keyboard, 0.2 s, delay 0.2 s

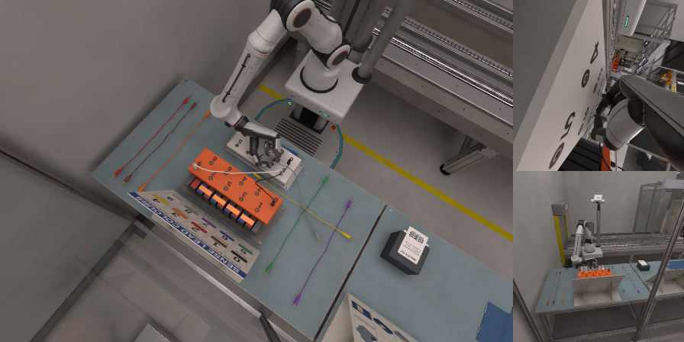R 113 1057 412, 24 44 -87, 96 4 28, 0, tips 22 52 155, 26 78 157, 9 64 90, -15 61 80, -32 59 73. Base. Camera 1113, 5 94 35, 100 -5 0

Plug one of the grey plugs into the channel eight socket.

> r1 thumb -1 -5 3 index -1 4 3
